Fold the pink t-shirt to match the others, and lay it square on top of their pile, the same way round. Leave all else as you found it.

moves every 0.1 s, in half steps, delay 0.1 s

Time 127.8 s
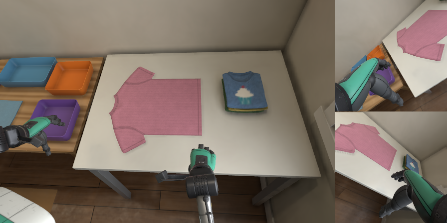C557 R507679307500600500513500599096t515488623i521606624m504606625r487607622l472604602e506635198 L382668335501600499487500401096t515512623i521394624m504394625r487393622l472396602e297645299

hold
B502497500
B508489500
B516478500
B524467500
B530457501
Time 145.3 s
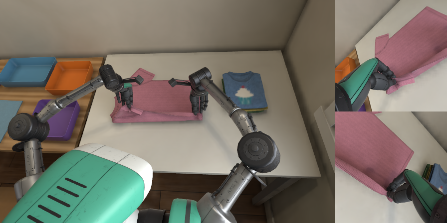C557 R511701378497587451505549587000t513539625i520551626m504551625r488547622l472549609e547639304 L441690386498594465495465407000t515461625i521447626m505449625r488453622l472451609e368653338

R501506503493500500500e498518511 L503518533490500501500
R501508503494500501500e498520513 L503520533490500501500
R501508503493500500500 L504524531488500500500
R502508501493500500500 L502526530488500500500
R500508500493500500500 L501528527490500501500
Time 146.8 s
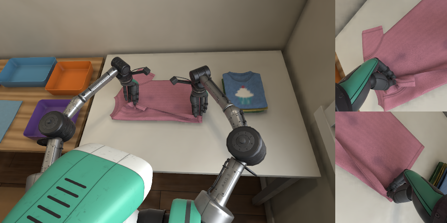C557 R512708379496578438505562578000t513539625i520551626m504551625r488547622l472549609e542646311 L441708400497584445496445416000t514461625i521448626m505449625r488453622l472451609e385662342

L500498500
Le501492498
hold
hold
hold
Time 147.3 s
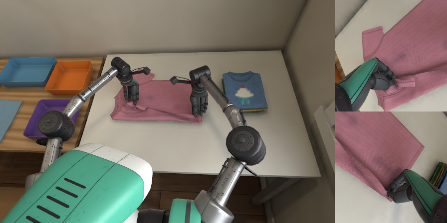C557 R512708379496578438505562578000t513539625i520551626m504551625r488547622l472549609e542645311 L442708400497584446496446416000t514461625i521448626m505449625r488453622l472451609e385660342

hold
hold
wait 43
R501498503 L499500497
R499500504502500501500e503512502 L499500494
R500500507503500499500e503514502 L499500490
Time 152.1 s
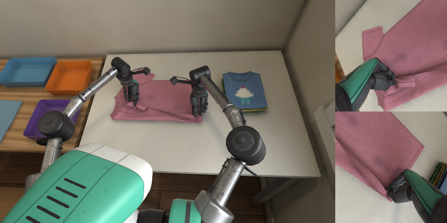C557 R512708379496578438505562578000t513539625i520551626m504551625r488547622l472549609e542646311 L441708400497584446496445416000t514461625i521448626m505449625r488453622l472451609e385661342

R501500506e504514501 L499500490
R500498507 L499498490
R499502504502500501500 L498502492
R499498504
L499500497
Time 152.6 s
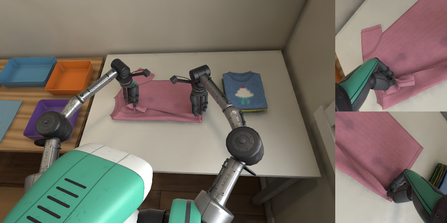C557 R512708381496579439505561579000t513539625i520551626m504551625r488547622l472549609e542648312 L441708398497584446496446416000t514461625i521448626m505449625r488453622l472451609e382661342

hold
hold
hold
R500500500503500499500t506530486i499482492m500493496 Lt504468485i498519492
Rt504518492i500492496m500501498r499507501l499506501 L502498501503500499500t503481491i499509496m500500498r499493501l498494501
R501498503506500499500t502496499i500512501m500510500r499517502l498516501 L502496501506500499500t501504498i499491500m499490500r499482501l498483501
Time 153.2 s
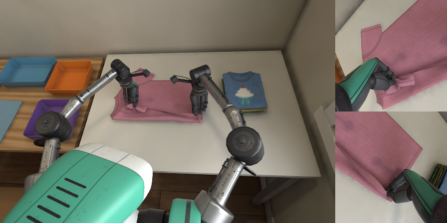C557 R512708381496580440505560580000t513540624i522550626m504551625r487547622l472549609e543648311 L441708398497584446496445416000t515460625i523448626m505449625r488452622l472451609e382661342

R501496503507500500500t502481501i500520501m500521501r499523500l499523500 L501496503506500499500t500520500i500480499m499479500r500476500l500477500
R501496503508500498500t502477501i500518500m500519501r501515499l501516500 L499496502506500499500t501522500i500480499m500481500r501481500
R499496502508500498500t500484501i500513499r501507498l501508499 L499498502507500500500m500487500r501490499
R501496503507500500500t500494500i499506499r501505499l501506499 L501496503507500500500t500505500i499495500m500495500l501495499
R502496501509500501500 L501498503507500500500i500499500
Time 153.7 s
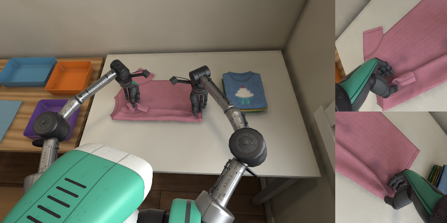C557 R512707382497584445506555584038t515520624i521572626m504574625r487570622l472572610e544647309 L441708398497587450495450413039t515480624i521426625m504427625r488426622l471427610e380661342

R501496503510500499500r500503500 L501498503507500500500l501498500
R499496502508500498500 L499498502507500500500
R499496502507500500500 L499496502506500499500
R502498501507500500500 L499496502506500499500
R502498501507500500500 L501498503504500501500
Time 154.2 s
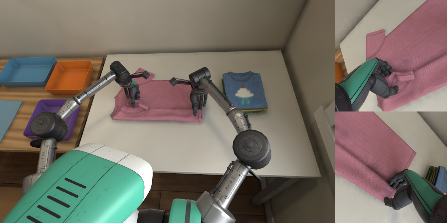C557 R512707383497587451506549587039t515520624i521574625m504574625r488574622l472576609e546646308 L441708399497589455495455411039t515480625i521426625m504426625r488426622l472424609e378660342

L502498501504500501500
R500500500503500499500
hold
hold
hold
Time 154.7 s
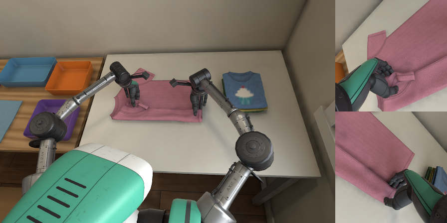C557 R512707383498589454506546589039t515520624i521574625m504574625r488574622l472576609e547646307 L442707400497591458495457410039t515480625i521426625m504426625r488426622l472424609e378660341

R499498504503500499500 L500496500506500499500t500505500i500495500m500495500r500494500l500494500
R500498507506500499500 L501496498511500498500t500511500i500489500m500489500r500489500l500490500
R500496512507500500500 L502494497516500498500t500516500i500485500m500485500r500486500l500485498
R500496512509500501500 L504494498519500500500t500515500i500485500m500485500r500485500l500487497
R500496514512500500500 L507494497522502500500
R501498517513500499500e506506499 L508494495523502498500l500496499e474492492
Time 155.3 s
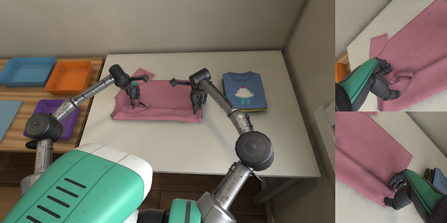C557 R512707386498591459505541591039t515520624i521574625m504574625r488574622l472576609e548646306 L442706400498595469495469405075t515498625i521408625m504408625r488408622l472407607e373660340

R500496519513500499500 L506494494524500496500e474490492
R500496519512500500500 L506496494525500498500
R500494519512500500500 L509498494525500498500
R501494520513500499500 L509498494525500498500
R501492520513500499500 L510498495525500498500
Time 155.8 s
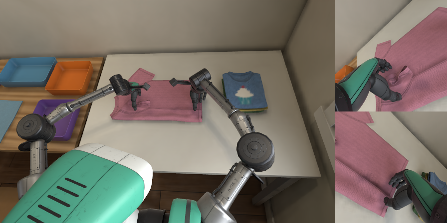C557 R512706392498595469506531595039t515520624i521574625m504574625r488574622l472576609e548647306 L444706400500599490494490401080t515500625i521406625m504406625r488405622l472404607e367659338

R501490520514500500500 L509500494525500498500
R501488517514500500500 L512500493525500498500
R502488516513500499500 L510502492524500499500
R502488516511500498500 L510504492522500500500
R502488516510500499500 L510504492520500499500
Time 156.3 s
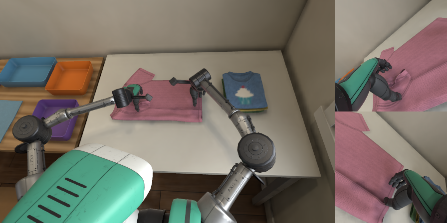C557 R512704397499598480506520598039t515520624i521574625m504574625r488574622l472576609e548646305 L447706399501599512494512401080t515500625i521406625m504406625r488405622l472404607e364660338

R500488514509500501500 L510502495518500498500e498498499
R502488511507500500500 L508502495516500498500
R502492508506500499500 L505500503
R499494504 L503502509
R499496504503500499500 L501502517500500500500
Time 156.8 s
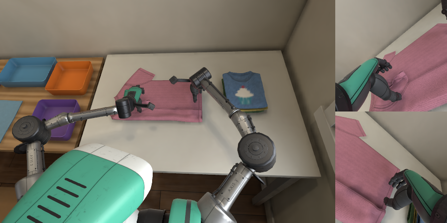C557 R513701400499599486506514599039t515520624i521574625m504574625r488574622l472576609e548646305 L449706399502597524494524403080t515500625i521406625m504406625r488405622l472404607e364660337

R501494503 L500502519
R501494503503500499500 L500500522503500499500
R501492503 L502498523
R499492504503500499500 L501500524
R499492504 L500500526
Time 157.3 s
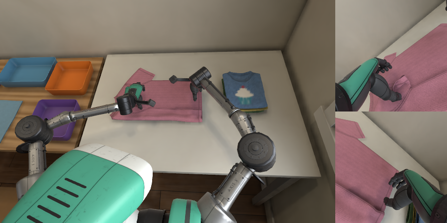C557 R513700401499599488506512599039t515520624i521574625m504574625r488574622l472576609e548645305 L449707405502597525494525403080t515500625i521406625m504406625r488405622l472404607e366661338

R499492504503500499500 L500500526
R499492504504500501500 L501500527
R501492506 L500500529e512498503
R501492506 L499500531503500499500e512496503
R500492507503500499500 L496498531
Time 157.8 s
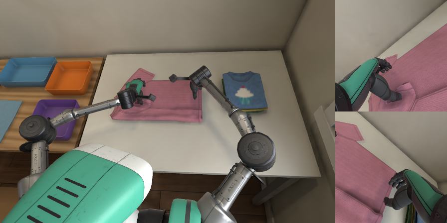C557 R513698403499600491506509599039t515520624i521574625m504574625r488574622l472576609e548644305 L449707412502597525494525403080t515500625i521406625m504406625r488405622l472404607e369661339

R498492506 L496502531
R500490507504500501500 L496500531
R501490506504500501500 L498500532500500500500
R501490506 L498498532
R499490504503500499500 L497498534
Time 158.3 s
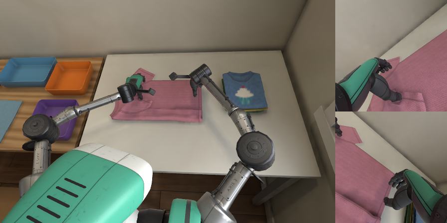C557 R513696405499600494506506600039t515520624i521574625m504574625r488574622l472576609e547644306 L449708420502597525494526404080t515500625i521406625m504406625r488405622l472404607e372662340

R498490506503500499500 L495498533
R501492506504500501500 L496498531
R501492506 L499496528500500500500
R501492506503500499500 L498494525497500501500
R499492504503500499500 L499488521496500499500
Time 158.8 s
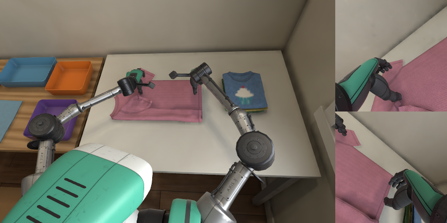C557 R513694406499600496506504600039t515520624i521574625m504574625r488574622l472576609e547644306 L448707428502597525494525403080t515500625i521406625m504406625r488405622l472404607e376663341

R499492504503500499500 L498484518496500499500
R501492503503500499500 L499480516496500499500
R499492504503500499500 L500476514494500501500e521484501
R502492504503500499500 L498476513494500501500
R502494504503500499500 L501474510496500499500
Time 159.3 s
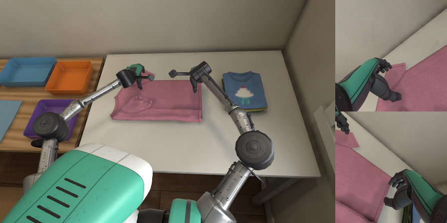C557 R513693408500600498506502600039t515520624i521574625m504574625r488574622l472576609e546643306 L447703433501598520494520402080t515500625i521406625m504406625r488405622l472404607e381660342

R501494503 L500478507496500499500
L500478507497500501500
R499496502502500501500
hold
hold
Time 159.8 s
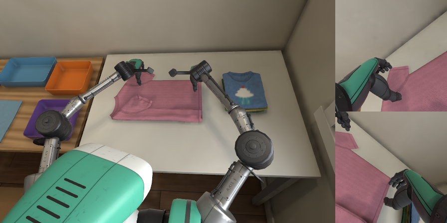C557 R513692408500600500506500600039t515520624i521574625m504574625r488574622l472576609e546643306 L447699434501598517494517402080t515500625i521406625m504406625r488405622l472404607e383659342

hold
hold
B504500500
B510500500
B517500500
L499504504 B522500500
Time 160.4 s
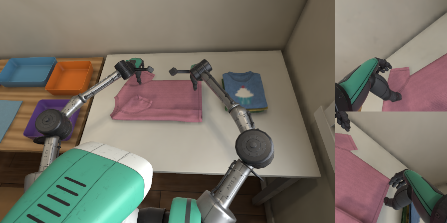C557 R513691410500600500506500600039t515520624i521574625m504574625r488574622l472576609e547643308 L448698436501598518494518402080t515500625i521406625m504406625r488405622l472404607e383659344

B527500500
L500498500 B529500500
B529500501
B527500501
B524500500
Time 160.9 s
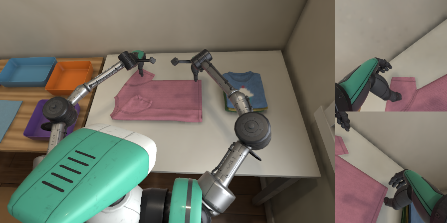C557 R515692426499600500506500600039t515520624i521574625m504574625r488574622l472576609e549643323 L449699452501598517494517402080t515500625i521406625m504406625r488405622l472404607e385659359

B518500500
B511500500
hold
hold
hold
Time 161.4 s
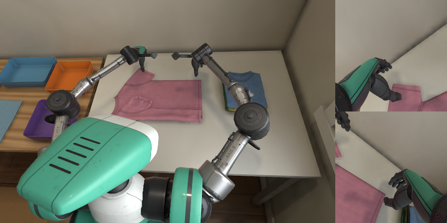C557 R516692431499600500506500600039t515520624i521574625m504574625r488574622l472576609e549643328 L450699456501598517494517402080t515500625i521406625m504406625r488405622l472404607e386659364

hold
hold
R500504500t500502500r500498500l500497500 L498502499t500497500i500505500m500505500r500503500l500504501
R498506499t500507499i500497500m500498500 L497502498497500501500t500491500i500511500m500510500r500509500l500509503
R498510499t500503500i500498500 L494504498496500499500t500490500i500512500m500512500r500511500l500509502
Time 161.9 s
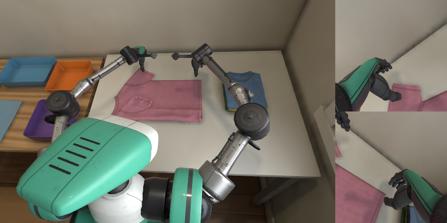C557 R516692431500600500506500600036t515522624i521573625m504574625r488572622l472574609e549643328 L450699456501599517494517402071t515497625i521412625m504411625r488409622l472409608e386659364

R498514499t500504500i500498500 L493506500494500501500t500490500i500512500m500512500r500511500l500511501
R498516499t501508498i500495499m500497499 L492508502494500501500t500490500i500512500m500512500r500511500l500512500
R498516499t500499500i500499500m500499500 L493508500494500501500t500491500i500505500m500510500r500512500l500510500
R497518498 L491508499493500500500t500491500i500505500m500505500r500505500l500504500
R498520496 L491508499493500500500t500499500m500501500r500504500l500503500
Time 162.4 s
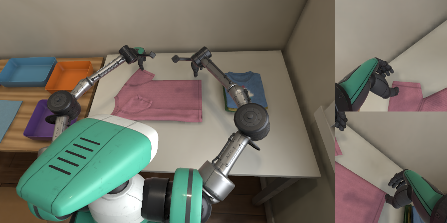C557 R515697431499600500506500600030t515525624i521570625m504571625r488572622l472574609e550644329 L448702456501599512494512401040t515481625i521426625m504428625r488427622l472425609e386660364

R499520497 L491508499493500500500t501490498i499509499m500504499
R500520500t500499500 L491510499494500501500t500497500i500501500m500501500
R498520499 L491510499494500501500t500492499i500503500m500502500
R497518498 L491510499494500501500t499502500i500497500m500499500
R497518498 L491510499493500500500i500498500m500499500
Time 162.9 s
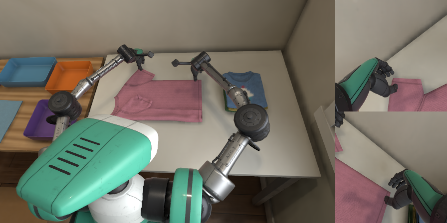C557 R515702430500600500506500600033t515523624i521571625m504571625r488572622l472574609e550646329 L446704456500600506494506400029t515474624i521431625m504430625r488428622l472427609e387661364

R498518499 L493508500493500500500
R498518499 L493508500
R498514499 L493506500496500499500
R498512499 L494506498496500499500
R498510499501502498500 L496504499496500499500
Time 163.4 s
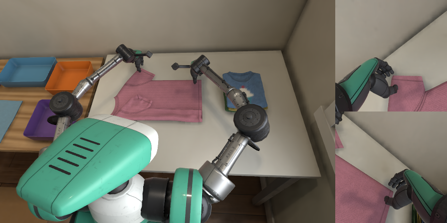C557 R514706430499600500506500600033t515523624i521571625m504571625r488572622l472574609e550647329 L444706456500600501494501400034t515478624i521429625m504429625r488428622l472427609e387662365

hold
R500500500500500500500
hold
hold
hold
